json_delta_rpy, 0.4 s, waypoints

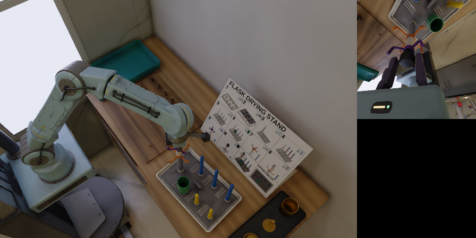R 478 -366 263, 0 1 -100, -47 -88 0, 39. Base. Camera 246 -743 1145, 29 45 -84, 80 -60 -5

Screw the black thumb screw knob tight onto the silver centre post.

{"arm": {"position": {"x": 14.6, "y": -1.5, "z": -0.3}, "rotation": {"roll": -0.2, "pitch": -0.4, "yaw": 48.1}}, "base": {"forward": -0.1, "left": 0.6, "turn_left": 0.0}}
